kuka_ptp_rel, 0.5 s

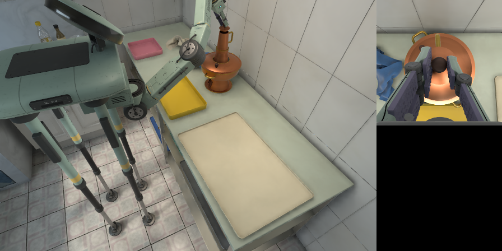R joints 4 123 -71 58 -96 103 -131, 805 285 427, 52 5 -85, 10 -100 0, 20. Torso joints 614. Base. Camera 229 -826 945, 20 64 -74, 95 -32 -1

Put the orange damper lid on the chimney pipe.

PTP_REL {A1 1.82, A2 -1.01, A3 0.43, A4 3.41, A5 0.27, A6 -0.53, A7 1.73}
GRIP(0.0)
